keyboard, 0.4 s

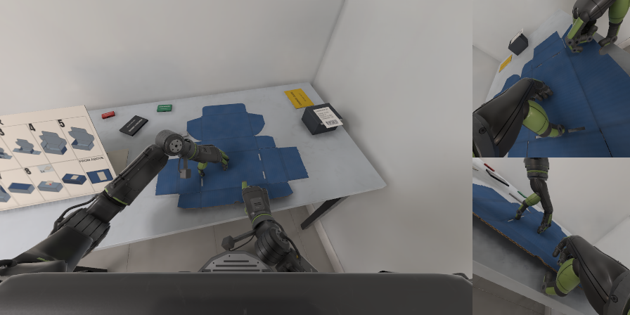R 36 599 245, -8 90 42, -17 -43 89, 22, tips 17 21 106, 17 73 108, 6 44 75, -9 40 66, -21 39 59. L -86 600 359, 1 100 1, -94 1 -34, 71, tips 15 -4 124, 21 -89 125, 4 -90 125, -12 -90 122, -28 -92 108. Base. Head 0 55. Camera 1417, 0 82 57, 100 0 0

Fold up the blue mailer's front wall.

R> d2 w16 e1 x1 L> x1
